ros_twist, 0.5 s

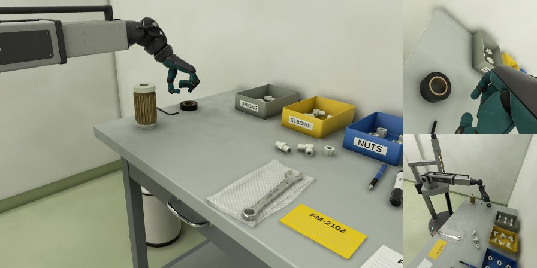R 515 577 71, 6 -14 -99, 93 37 0, 11, tips 17 27 104, 17 69 105, 6 36 87, -9 32 79, -18 32 70. Camera 648 -445 386, -7 91 -41, 100 8 0

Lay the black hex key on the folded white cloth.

twist: {linear: {x: -0.119, y: 0.007, z: -0.085}, angular: {x: -0.02, y: -0.01, z: 0.10}}
gripper: {position: 0.011}
thumb: {thumb_x: 0.000, thumb_y: 0.000, thumb_z: 0.000}
index: {index_x: 0.000, index_y: 0.000, index_z: 0.000}
middle: {middle_x: 0.000, middle_y: 0.000, middle_z: 0.000}
ring: {ring_x: 0.000, ring_y: 0.000, ring_z: 0.000}
little: {little_x: 0.000, little_y: 0.000, little_z: 0.000}
